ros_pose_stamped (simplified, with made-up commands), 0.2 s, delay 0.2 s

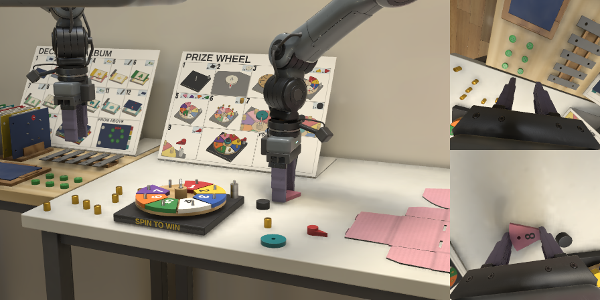R 434 -155 14, 0 0 -100, -100 -5 0, 57. L 379 321 109, 0 0 -100, 99 17 0, 38. Base. Camera -765 -542 421, 89 39 -24, 40 -92 -1
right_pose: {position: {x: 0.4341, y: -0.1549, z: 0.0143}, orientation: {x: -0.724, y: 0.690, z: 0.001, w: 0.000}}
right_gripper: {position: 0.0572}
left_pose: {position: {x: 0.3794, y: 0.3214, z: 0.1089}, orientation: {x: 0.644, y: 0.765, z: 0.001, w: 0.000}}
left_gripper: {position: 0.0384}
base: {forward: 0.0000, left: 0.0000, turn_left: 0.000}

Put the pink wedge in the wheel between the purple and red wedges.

right_pose: {position: {x: 0.4293, y: -0.1468, z: 0.0382}, orientation: {x: -0.733, y: 0.680, z: 0.001, w: 0.000}}
right_gripper: {position: 0.0468}
left_pose: {position: {x: 0.3794, y: 0.3215, z: 0.1089}, orientation: {x: 0.645, y: 0.764, z: 0.001, w: 0.000}}
base: {forward: -0.0001, left: 0.0001, turn_left: 0.000}
